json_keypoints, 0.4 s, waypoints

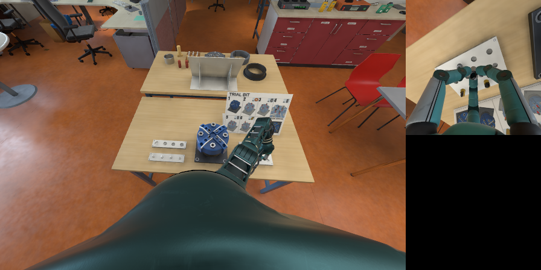R 401 -368 98, 0 0 -100, 92 40 0, 11, tips 0 -13 152, 13 7 152, -11 7 152. Camera 99 -7 865, 52 -5 -85, -9 -100 0
{"arm": {"points": [400.7, -368.3, 217.9, 386.6, -374.1, 97.9, 414.8, -361.8, 97.9], "thumb": [0.0, -13.4, 151.7], "index": [12.5, 7.2, 152.2], "middle": [-11.5, 6.6, 152.2]}}

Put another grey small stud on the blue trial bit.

{"arm": {"points": [401.1, -368.7, 305.7, 391.9, -372.2, 185.6, 410.3, -364.2, 185.7], "thumb": [0.0, -4.6, 147.4], "index": [-0.6, -0.3, 144.8], "middle": [0.8, -0.4, 145.1]}}
